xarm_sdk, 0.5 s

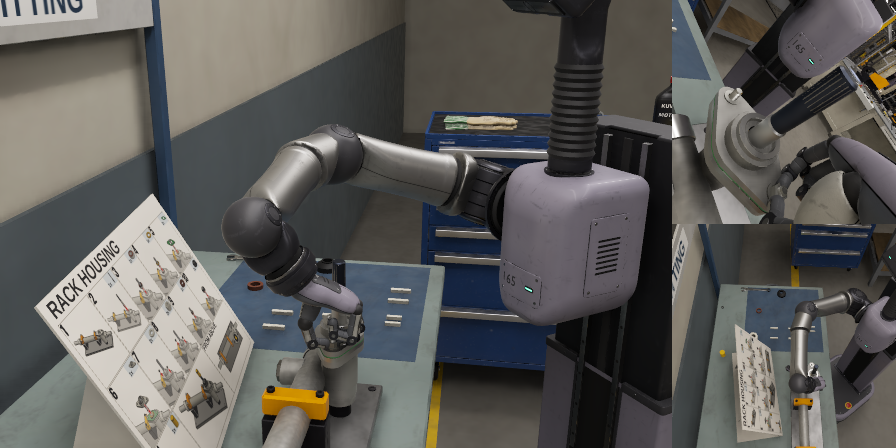R 441 29 136, 0 0 -100, -97 25 0, 1, tips 14 28 90, 17 45 91, 5 37 57, -8 34 51. Base. Camera 782 759 572, -41 -86 -31, -90 43 -1
arm.set_servo_cartesian([440.8, 29.4, 136.3, 180.0, -0.1, -104.7])
arm.set_gripper_position(9)
arm.move_thumb(14.4, 27.7, 90.1)
arm.move_index(16.7, 45.2, 91.0)
arm.move_middle(5.4, 37.1, 56.7)
arm.move_ring(-8.1, 33.7, 50.7)
base.move(0.0, 0.0, 0.0)

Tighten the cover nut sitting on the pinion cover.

arm.set_servo_cartesian([443.5, 27.7, 135.9, 180.1, -0.2, -148.2])
arm.set_gripper_position(0)
arm.move_thumb(15.4, 34.5, 87.2)
arm.move_index(17.3, 39.3, 88.2)
arm.move_middle(5.4, 37.2, 53.8)
arm.move_ring(-8.1, 34.7, 48.1)
base.move(0.0, 0.1, 0.0)
